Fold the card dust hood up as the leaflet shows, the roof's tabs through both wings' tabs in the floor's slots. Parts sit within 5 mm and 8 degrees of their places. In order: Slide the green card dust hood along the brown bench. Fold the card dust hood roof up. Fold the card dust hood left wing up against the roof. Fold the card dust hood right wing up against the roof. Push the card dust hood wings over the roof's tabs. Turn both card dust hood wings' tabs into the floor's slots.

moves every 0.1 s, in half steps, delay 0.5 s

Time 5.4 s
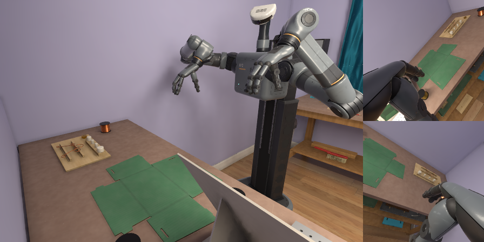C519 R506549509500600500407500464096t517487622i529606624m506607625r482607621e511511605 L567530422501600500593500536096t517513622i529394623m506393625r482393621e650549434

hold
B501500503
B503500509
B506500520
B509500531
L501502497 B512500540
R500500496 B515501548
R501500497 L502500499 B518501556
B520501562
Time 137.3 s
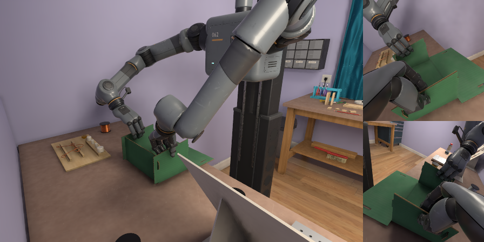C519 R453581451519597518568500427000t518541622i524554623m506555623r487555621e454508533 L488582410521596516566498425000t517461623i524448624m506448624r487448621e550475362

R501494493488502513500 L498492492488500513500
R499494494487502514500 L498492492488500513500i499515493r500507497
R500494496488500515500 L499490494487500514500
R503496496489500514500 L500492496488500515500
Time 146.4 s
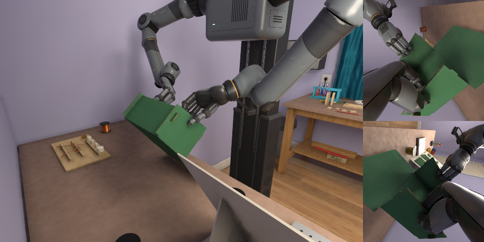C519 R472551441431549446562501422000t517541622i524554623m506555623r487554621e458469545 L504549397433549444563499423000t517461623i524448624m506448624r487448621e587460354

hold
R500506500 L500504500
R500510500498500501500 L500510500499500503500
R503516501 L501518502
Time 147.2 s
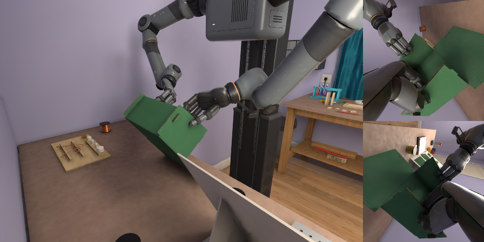C519 R473552440430546445562501422000t517541622i524554623m506555623r487554622e458471545 L505550396432547443563499423000t517461623i524448624m506447624r487448620e587461354

R502532504500500500500e500516487 L505532504501500502500
R504532503e501518484 L505534504r500504498
R503530501498500501500 L501530502499500503500
R503530501 L502530504
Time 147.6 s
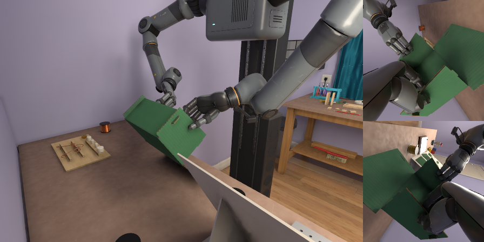C519 R472555440430544444562501422000t517541622i524554623m506555622r487554621e458473543 L505553396431545443564499423000t517461623i524448624m506447623r487448620e586464355

R501528502499500503500 L500526504e486520507
R501530502499500503500t507530484i499484493 L502526504499500503500e486518507
R500530500499500503500 L501526502
R501530502499500503500 L499526503
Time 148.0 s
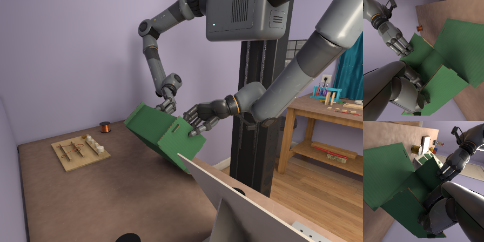C519 R472560440429543444562501422000t517541622i524554623m506555623r487555622e459477541 L505559396431543443564500423000t517461623i524448624m506447623r487447620e584469356

R500528504 L499524503497498504500
R499528503498500501500 L499522503
R500528500 L501520502497500504500
R500528500499502503500 L501520502
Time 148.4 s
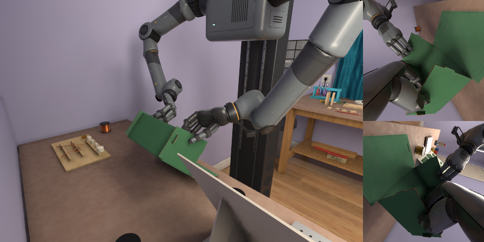C519 R472566440429542444562501422000t517541622i524554623m506555623r487555622e460480539 L505565397430542442563500423000t517461623i524448624m506447624r487447620e581473358

R501528502497502504500 L501522502
R501526502497500504500 L501522502499500503500
R503526501 L501522502497500504500
R505524502 L502522504m500509495
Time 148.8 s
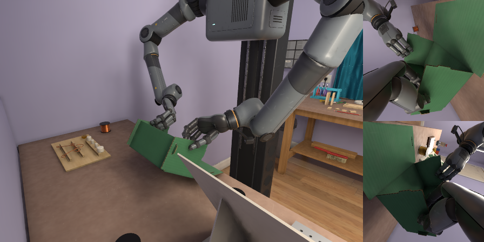C519 R472571440428541443563501422000t517541622i524554623m506555623r487555622e461484537 L505570397430541441564500423000t517461623i524448624m506447624r487447620e580478360

R505524502499500503500 L504524503
R505524502i499484492r500499500 L504522503
R503528505 L503522505498500501500m500509495r500501500
R504532507502500499500t505529484r500497498 L502524508
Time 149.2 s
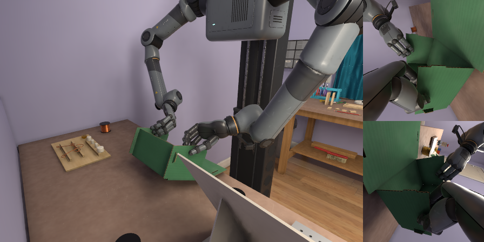C519 R472576440428539443562501422000t518541622i524554623m506555623r487554622e462488535 L505574397429540441564500423000t517461623i524448624m506447624r487447620e579481362

R505536509 L505526509t506468483i499518491r500500501
R507534510504500498500 L507526510
R507530510r501494497 L510526511
R503514505 Lt507467483r500503499
